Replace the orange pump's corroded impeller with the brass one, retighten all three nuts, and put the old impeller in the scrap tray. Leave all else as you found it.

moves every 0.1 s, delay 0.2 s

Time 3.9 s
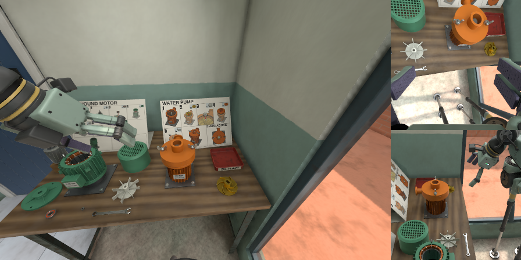C534 R448550309529585543595470496120e410562223

hold
R500497500
R500490500e500491500
R500482500e500482500
R500476500e500476500
R500476500e500476500
R500477500e500477500
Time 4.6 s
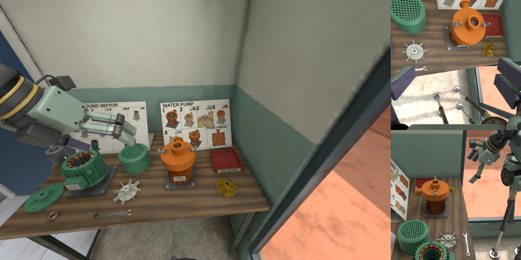C534 R448549309529585543595470496120e410563223

R500483500e500482499
R500492500e500490499
hold
hold
hold
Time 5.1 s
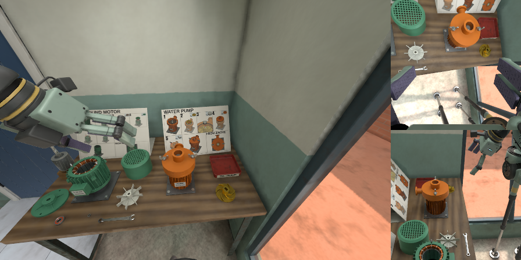C534 R448550309529585543595470496120e410562223

R500499500
hold
B497504500
B492512500
B486522500
B481530500
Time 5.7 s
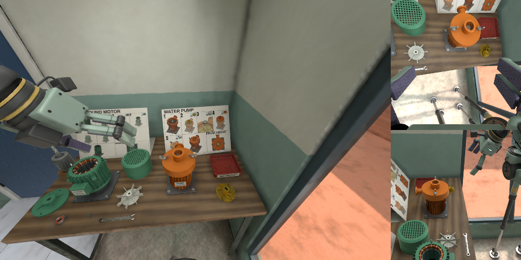C534 R448550309529585543595470496120e410562223

B478534499
B477535499
B478532500
B482527500
B488519500
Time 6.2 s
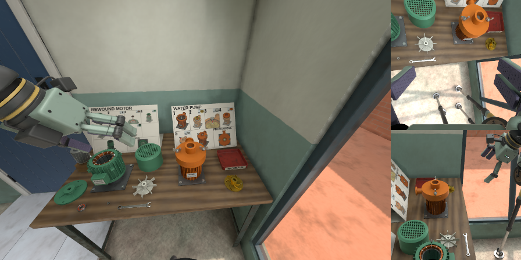C534 R448550310529585543595469496120e412562224

hold
hold
hold
hold
hold
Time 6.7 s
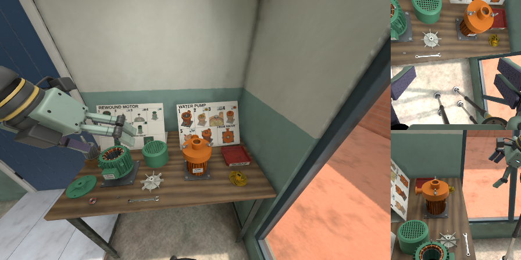C534 R448550309529585543595469496120e410562222

hold
hold
R508504512500508505460e502487505
R516509525500516511460e502477519
R524514537499523516460e500475541
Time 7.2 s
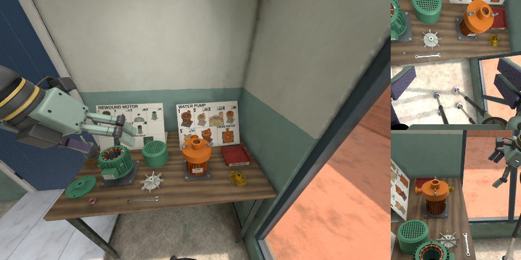C534 R448550310529585543595470496120e410562223

R527516543498527517460
R528516545498529517460
R530516547498531517460
R530516546497532516460
R529516546496532514460
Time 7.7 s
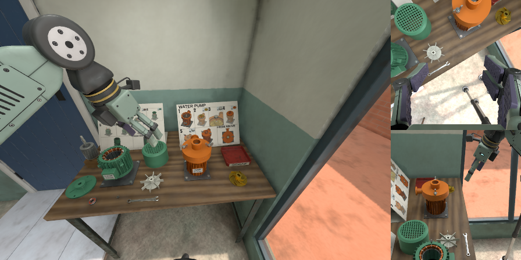C534 R461558331520594528588496452084e411551245

R529517546495532513464
R529517546495532512500
R529516546494532511500
R528515545493532509500
R525514538494528507500
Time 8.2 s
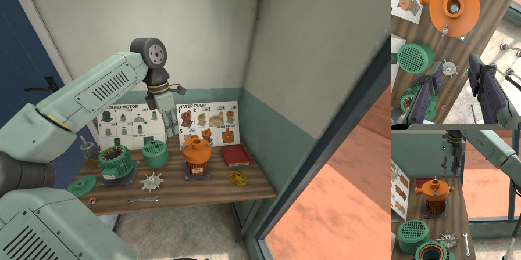C534 R476566355508599511546506411038e421546280

R518511528496520505500
R509505515498511503500
R503502506
hold
R500500500
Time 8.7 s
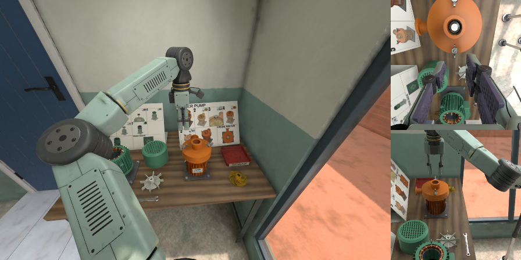C534 R486571370500600500510499401034e437546302

R500502500
R499512501
R498524501
R497535501
R497542501e488514495
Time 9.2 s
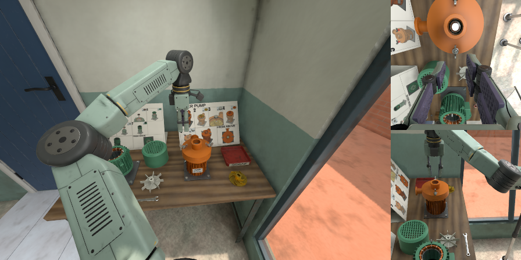C534 R485575370500600500510500400034e436547303

R498540501e491506493
R499535500e493506495
R500529500
R500523500
R500517500
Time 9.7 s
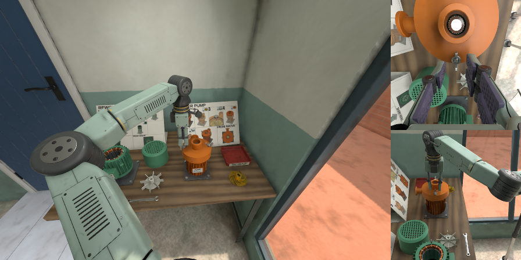C534 R484595371500600500510500401034e431553300

R500511500
R500506500
R500503500500500500492
hold
hold
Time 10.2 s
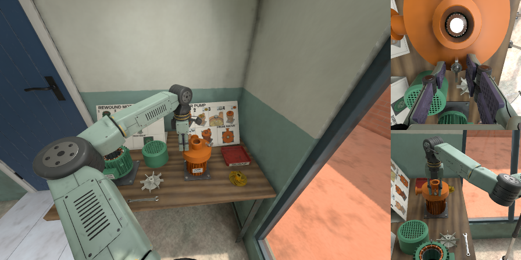C534 R484602371500600500510500401034e430556300

hold
R500500500500498500474
R499500500500487500500
R499500500500473500500
R500499500500458500500
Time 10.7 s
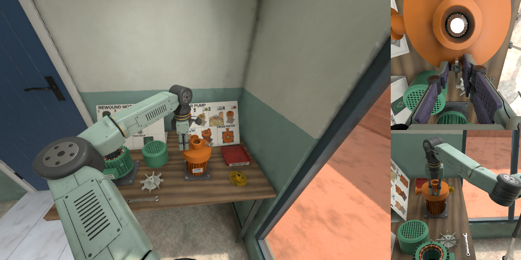C534 R484602371500600500513500401019e430557300

R500499500500447500500
R500499500500442500500
R500499500500442500500
R500499500500443500500e502492498
R500499500500442501500e501498500
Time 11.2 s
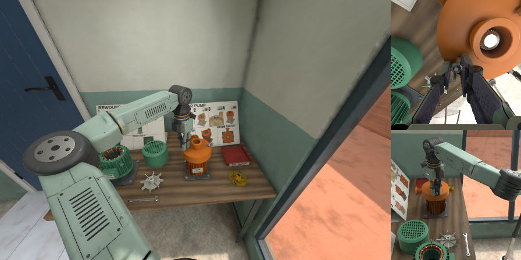C534 R484602370500600500584500445015e430551299

R501499500500443501500
R501499501500441501500e501500501
R501499501500441500500e500501501
R500499501501441500500e499503501
R500499501501443501500e500501500
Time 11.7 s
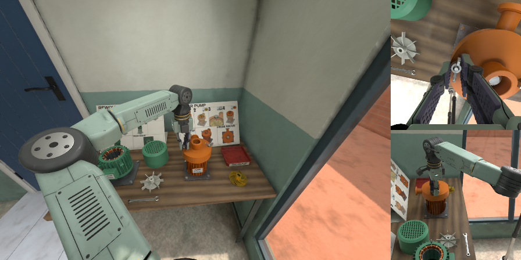C534 R484602370500600499589500546015e431549298

R500499501500444500500
R501499501500451500500e501498500
R500499501500462500500e499505502
R500499501500479500500
hold
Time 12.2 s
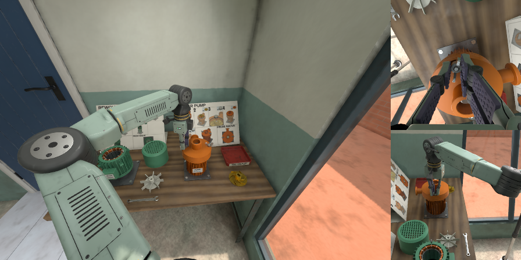C534 R484602370500600500513500599015e431548298

R500499501500499500500
hold
R500499501500500500531
hold
hold
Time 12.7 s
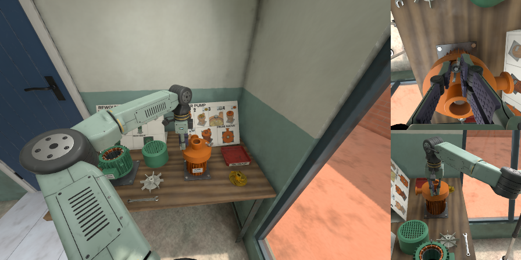C534 R484602370500600500500500600015e431549298

hold
hold
hold
R502500502
R511498509
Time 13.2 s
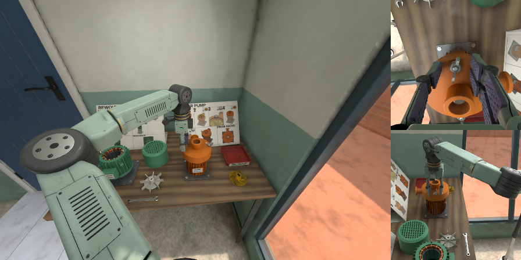C534 R484601370500600500501500600046e431549298

R519495517
R516496524
R504498526
R489499523501500500500
R478500515
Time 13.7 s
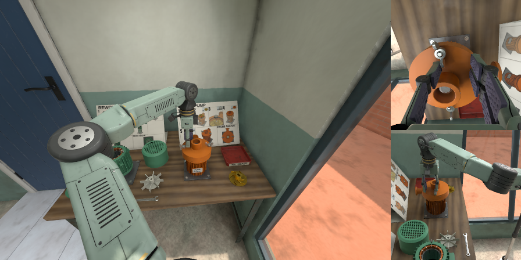C534 R490600378500600499501501600047e437549305

R472500501
R473500489
R484500479
R498500474
R514500478e493499492
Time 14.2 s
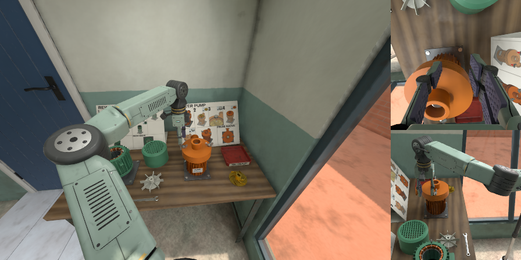C534 R479600380500600500500500600046e435550303

R524499486
R530499500
R528501512
R515501522
R499501525
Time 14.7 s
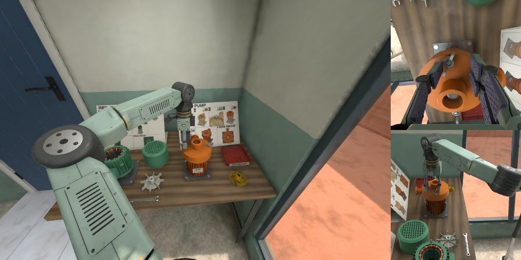C534 R488600374499600500501500600046e433549301

R485500521
R476500512
R472499498
R475500486
R489500478
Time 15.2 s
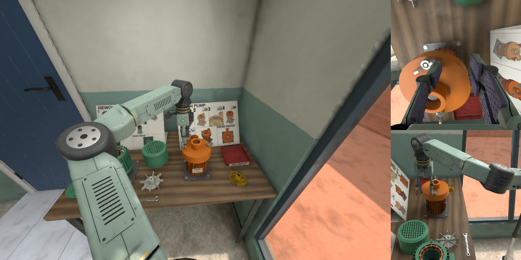C534 R483600383500600499501501600046e438550306

R503499475
R517499480
R526499490
R529500504
R525500516
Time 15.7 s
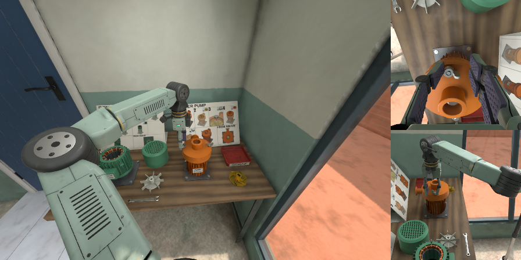C534 R481600374500600500500500600045e432549299

R510500524
R494501525
R481500519
R474500508
R473500494
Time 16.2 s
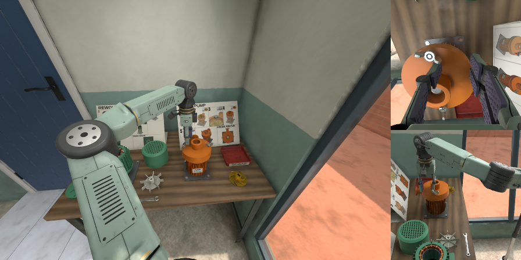C534 R488600382500600499501501600047e439549307

R479500482e481501481
R494499475e483500482
R508499475
R520499483
R528499494
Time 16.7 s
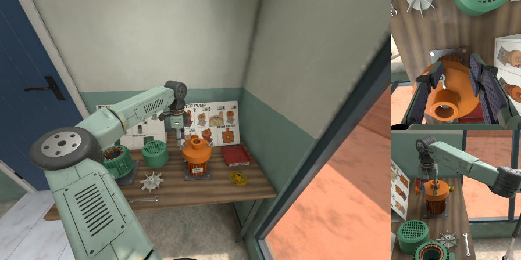C534 R480599376500600500501500600045e433550300

R530500509
R521501519
R503500524
R492499523
R490493516
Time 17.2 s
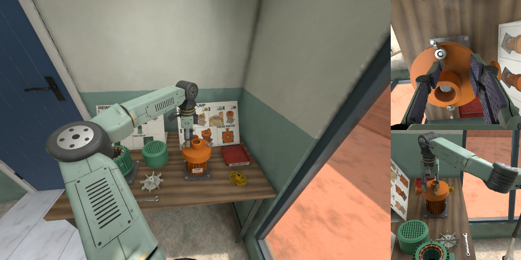C534 R490599378500600499501501600047e437548304

R495486505501501500487
R497482489501508500500
R495485476500515500500
R492492471500519500500
R493497473500518500500
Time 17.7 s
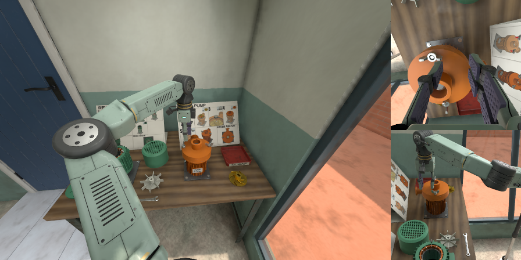C534 R487594380500600500508500600039e439548306

R496500483500511500500
hold
hold
hold
hold
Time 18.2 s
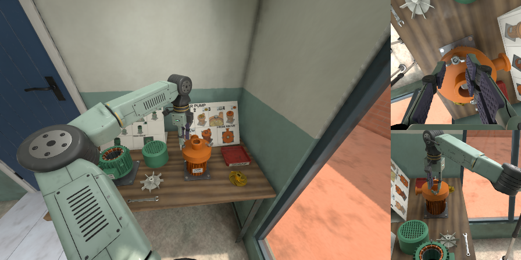C534 R484592371500600501528499596034e432547298

hold
R500501500500513500500
R500502500500527500500
R500502500500540500500
R500502500500546501500
R500503500500550501500e498516506
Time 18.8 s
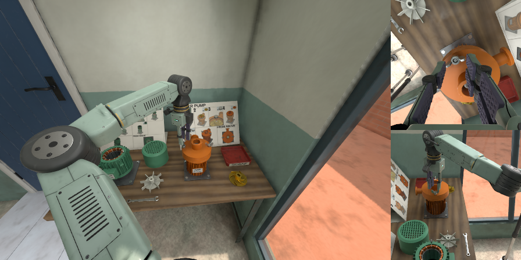C534 R484593371500600500546500589034e432549299

R500504500500548500500
R501505500500538500500
R500507499500528500500
R501514499500515500500e498503499
R500519500500505500492e498496496
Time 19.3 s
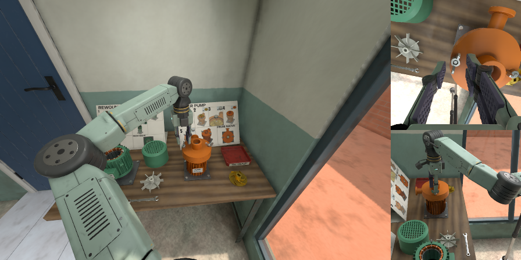C534 R484594371500600500596500528034e431555301

R500514500e499495497
R499505500
hold
R500500500500497500474
R500500500500486500500
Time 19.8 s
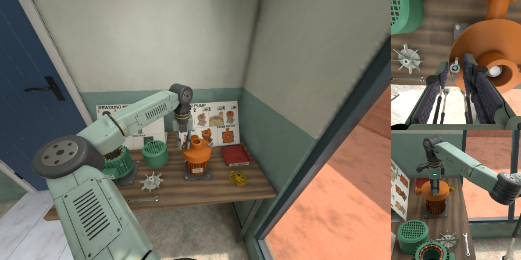C534 R485601370500600500599500514026e430555300

R500500500500473500500
R501500500500459500500
R501500500500449500500
R501500500500445500500
R501500500500443500500
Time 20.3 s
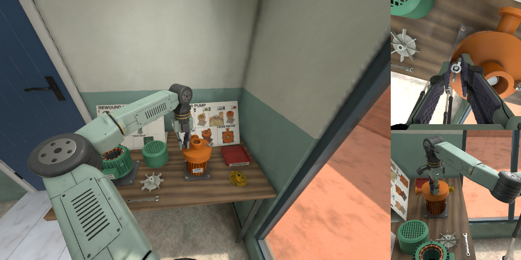C534 R484601370500600500591500541016e430553299

R501500500500442500500e501498500
R501500501500444500500
R501499501500443500500e502494498
R501498501501444500500
R501497501501452500500
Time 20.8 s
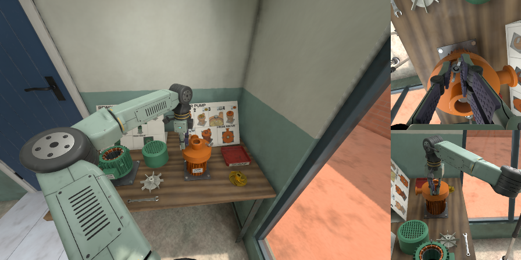C534 R484601370500600499504501600015e432548298

R501496501501464500500
R500496501501480500500
R500499500500492500500
hold
hold
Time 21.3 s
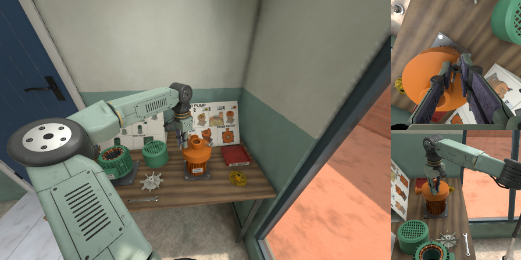C534 R484600370500600500435500576015e433542296

R500492500
R500484500
R500481500
R500484501
R500490500
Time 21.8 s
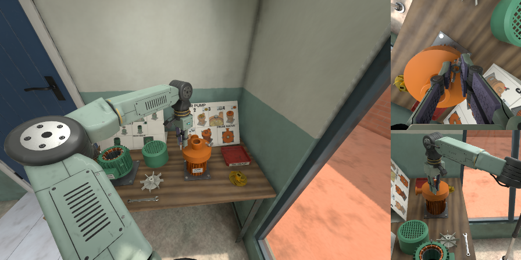C534 R484596370500600500434500575015e434540296

hold
R500500500
hold
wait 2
R488507495500515500500
R476516490500531500500
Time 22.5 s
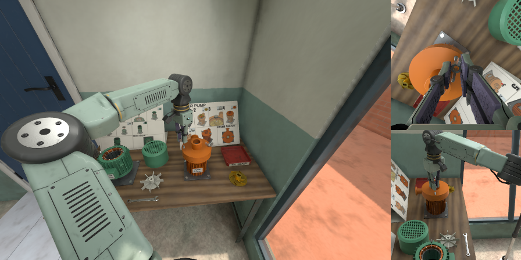C534 R484592370500600500434500575015e435538295

R467528487500543499500e470530484
R464537486500551499500e469537483
R470545488499555500500e474539486
R477550491500556501500e480539490
R487554495500556501500
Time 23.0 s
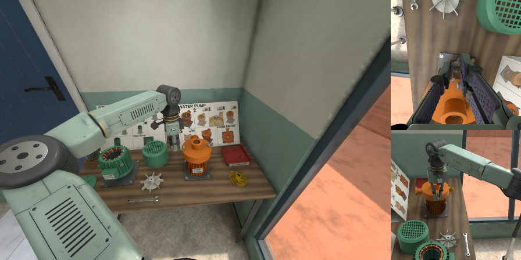C534 R472603366501600500486500599015e424550289

R494555497500555500500
R499548499500549500500
R500543500500542500500
R500534500501525500500
R500529500501512500500
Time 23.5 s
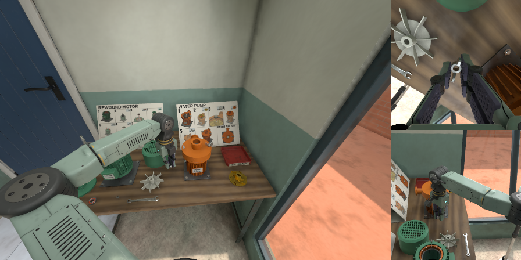C534 R466628363500600499569501572015e417569287

R500520500
R500514500
R500507500
hold
hold
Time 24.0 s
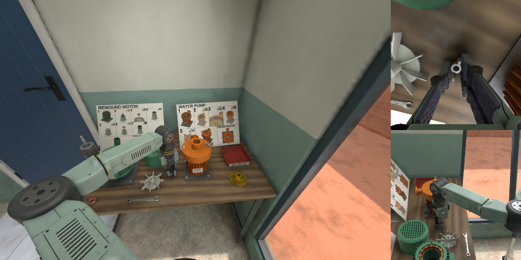C534 R466644363500600500588500547015e417576287

R500501500500500499519
hold
hold
hold
hold
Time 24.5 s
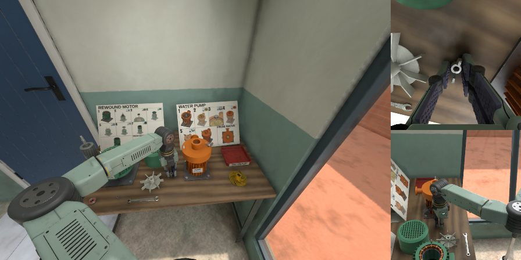C534 R466644363500600500589500547023e416577287

hold
R500492500
R500479500500501500500
R500464500500508501500
R500454500499521501500
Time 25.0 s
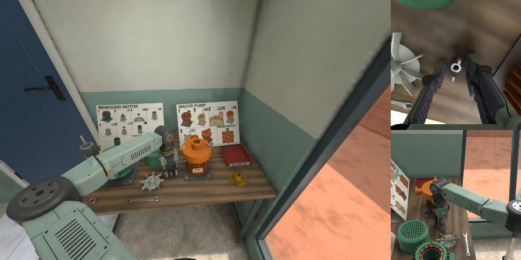C534 R466642363501600500589499547034e416576287

R500448500499530500500e503480500
R500446500500534500500e503483500
R502445501500535500500
R507445502499536500500
R517449504499536500500
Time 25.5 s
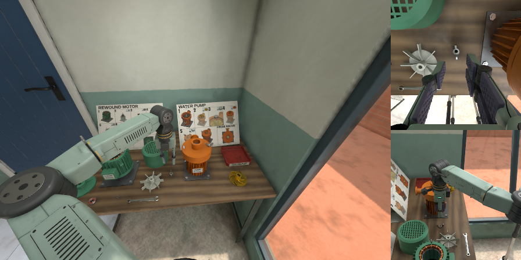C534 R466616363500600500600500503034e418566287

R528455506500536500500
R540464508500536500500e524474522
R547475510500535500500e528476525
R551483511500535500500
R553486512500535500500
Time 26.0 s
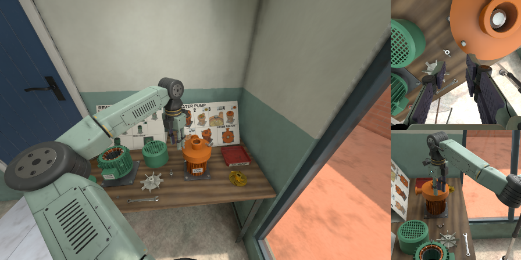C534 R479593366500600500581500442034e425555294

R552488512500534500500
R554489512500535500500
R549494511500532500500
R538501509501526500500
R524505505501517499500
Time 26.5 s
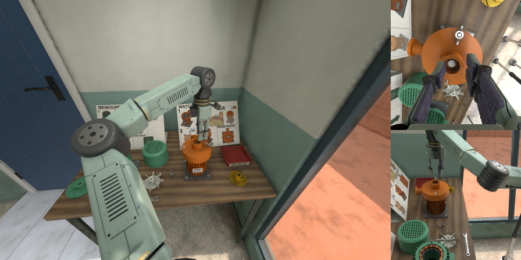C534 R507586372500600499530500405034e443550311

R510503502500508499500
hold
hold
hold
R500513500
R500525499501500500500
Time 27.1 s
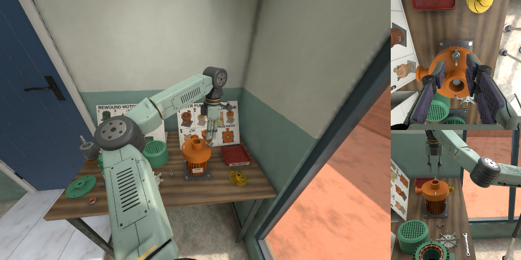C534 R516587374500600500509500400034e451552317

R499531499
R500526499
R500520500
R500513500
R500508500
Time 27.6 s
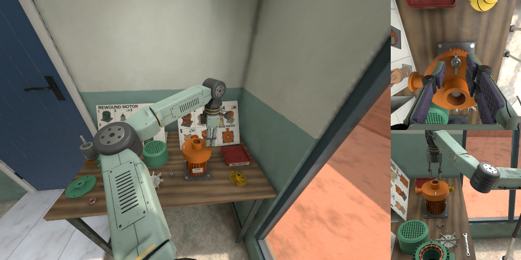C534 R516598374500600500509500400034e448557317

R500504500500500500492
hold
hold
hold
R500500500500498500474
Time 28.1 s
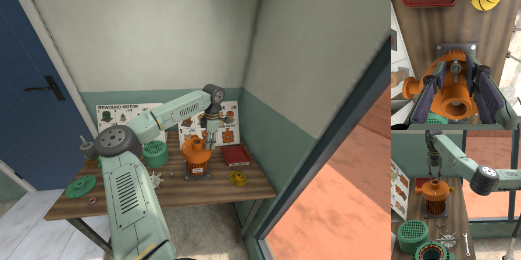C534 R516602374500600500509500400029e447559317

R500500500500487500500
R500500500500474500500
R500499500500460500500
R500499500500449500500
R500499500500445500500
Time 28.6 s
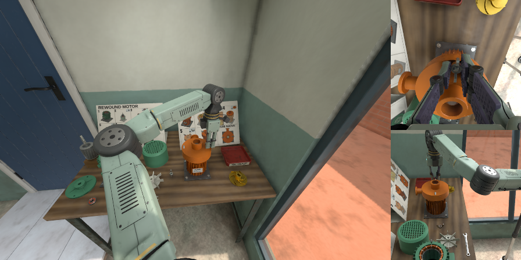C534 R516602374500600500527500404016e447558317

R500499500500445500500
R500499500500444500500
R500499500500444500500
R501499500500445500500
R501499500500447500500e501492497
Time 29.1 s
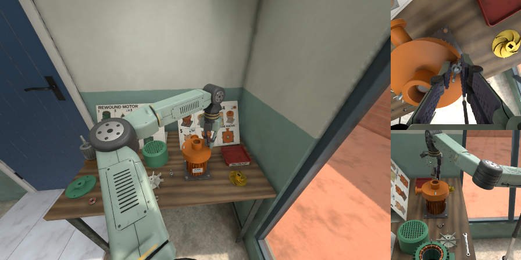C534 R516602374500600500595500468015e448552315

R501499500500453500500e499505502
R501499500500464500500
R501499500500480500500
hold
hold
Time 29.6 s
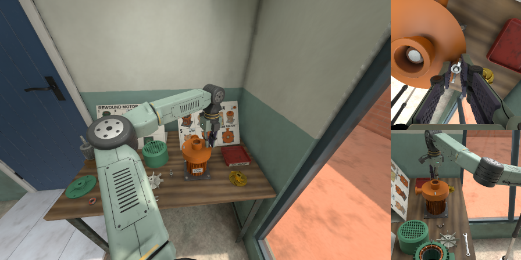C534 R516602374500600500585501552015e448550314

hold
R501499500500500500531
hold
hold
hold
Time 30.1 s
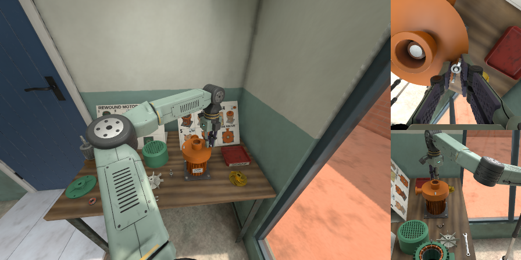C534 R516602374500600500581500558017e448549314

hold
hold
hold
hold
R507499498
